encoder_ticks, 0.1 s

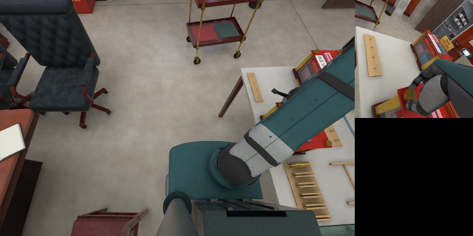R joints 50 36 122 -15 -2, 400 -383 1004, -1 -2 -100, 66 -75 0, 9, tips 6 29 124, 18 63 125, 7 44 70. Torso joints 788. Base. Head 0 66. Camera 0 173 1716, 41 0 -91, 0 -100 0
2617,2453,3435,1880,2025,9,6,29,124,18,63,125,7,44,70,788,0,0,2048,2047,2798

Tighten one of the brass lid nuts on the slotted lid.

2620,2452,3436,1881,2025,0,18,36,121,16,58,123,7,44,70,788,0,0,2048,2047,2798
